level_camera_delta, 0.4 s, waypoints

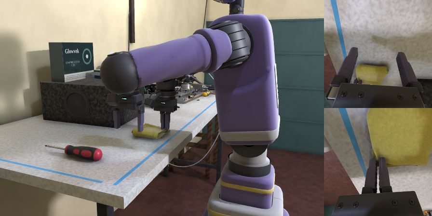R 12 270 919, 0 100 0, -92 -1 39, 3. L -95 231 787, 0 100 0, -92 0 39, 65. Camera 298, 0 22 98, 100 0 0

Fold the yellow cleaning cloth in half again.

R501502502500499499503 L500500500
